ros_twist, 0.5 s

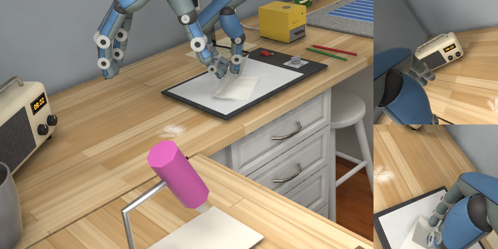R 674 -245 847, -18 5 -98, 96 -20 -19, 12, tips 26 56 197, 37 95 199, 7 94 199, -22 92 194. L 792 80 1011, 0 0 -100, -100 0 0, 154, tips 27 17 196, 37 -167 198, 7 -168 200, -22 -169 194. Camera 619 1021 1368, 13 -87 -47, -99 -8 -11

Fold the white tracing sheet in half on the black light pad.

right_twist: {linear: {x: -0.007, y: -0.047, z: 0.000}, angular: {x: 0.01, y: 0.05, z: 0.00}}
right_gripper: {position: 0.000}
right_thumb: {thumb_x: 0.002, thumb_y: 0.011, thumb_z: -0.003}
right_index: {index_x: 0.000, index_y: -0.007, index_z: -0.002}
right_middle: {middle_x: 0.001, middle_y: -0.004, middle_z: -0.001}
right_ring: {ring_x: 0.000, ring_y: 0.006, ring_z: 0.000}
left_twist: {linear: {x: 0.000, y: 0.000, z: 0.000}, angular: {x: 0.00, y: 0.00, z: 0.00}}
left_gripper: {position: 0.154}
left_thumb: {thumb_x: 0.000, thumb_y: 0.000, thumb_z: 0.000}
left_index: {index_x: 0.000, index_y: 0.000, index_z: 0.000}
left_middle: {middle_x: 0.000, middle_y: 0.000, middle_z: 0.000}
left_ring: {ring_x: 0.000, ring_y: 0.000, ring_z: 0.000}
